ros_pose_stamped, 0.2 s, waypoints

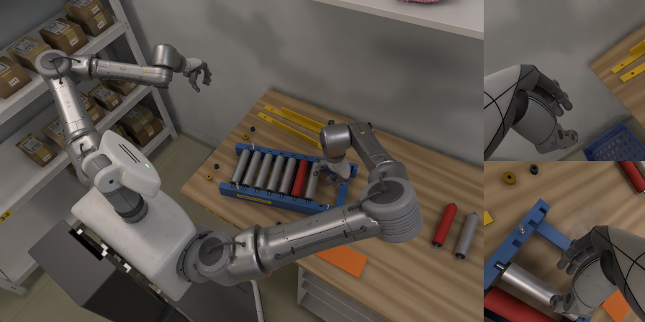R 564 -256 106, -17 50 -85, 28 -80 -53, 41, tips 14 22 134, 26 79 135, 6 79 135, -11 44 71. L 621 323 222, 0 0 -100, -100 0 0, 30, tips 15 -27 134, 26 -74 135, 7 -74 135, -11 -43 71. Base. Camera -41 -505 1103, 41 43 -80, 59 -80 -12
right_pose: {position: {x: 0.5640, y: -0.2556, z: 0.1059}, orientation: {x: -0.948, y: -0.158, z: 0.046, w: 0.271}}
right_gripper: {position: 0.0408}
right_thumb: {thumb_x: 0.0139, thumb_y: 0.0219, thumb_z: 0.1342}
right_index: {index_x: 0.0259, index_y: 0.0787, index_z: 0.1353}
right_middle: {middle_x: 0.0064, middle_y: 0.0792, middle_z: 0.1354}
right_ring: {ring_x: -0.0106, ring_y: 0.0436, ring_z: 0.0710}
left_pose: {position: {x: 0.6210, y: 0.3229, z: 0.2220}, orientation: {x: -0.706, y: 0.708, z: 0.001, w: 0.001}}
left_gripper: {position: 0.0304}
left_thumb: {thumb_x: 0.0147, thumb_y: -0.0274, thumb_z: 0.1344}
left_index: {index_x: 0.0256, index_y: -0.0741, index_z: 0.1353}
left_middle: {middle_x: 0.0067, middle_y: -0.0739, middle_z: 0.1350}
left_ring: {ring_x: -0.0107, ring_y: -0.0432, ring_z: 0.0713}
base: {forward: 0.0000, left: 0.0000, turn_left: 0.000}

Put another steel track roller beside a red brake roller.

right_pose: {position: {x: 0.5596, y: -0.2430, z: 0.0867}, orientation: {x: -0.949, y: -0.156, z: 0.045, w: 0.270}}
right_gripper: {position: 0.0412}
right_thumb: {thumb_x: 0.0135, thumb_y: 0.0211, thumb_z: 0.1342}
right_middle: {middle_x: 0.0074, middle_y: 0.0789, middle_z: 0.1355}
right_ring: {ring_x: -0.0106, ring_y: 0.0436, ring_z: 0.0711}
left_pose: {position: {x: 0.6208, y: 0.3224, z: 0.2218}, orientation: {x: -0.705, y: 0.709, z: 0.001, w: 0.002}}
left_gripper: {position: 0.0309}
left_thumb: {thumb_x: 0.0145, thumb_y: -0.0273, thumb_z: 0.1337}
left_middle: {middle_x: 0.0067, middle_y: -0.0742, middle_z: 0.1349}
left_ring: {ring_x: -0.0107, ring_y: -0.0437, ring_z: 0.0706}
base: {forward: 0.0004, left: 0.0000, turn_left: 0.000}
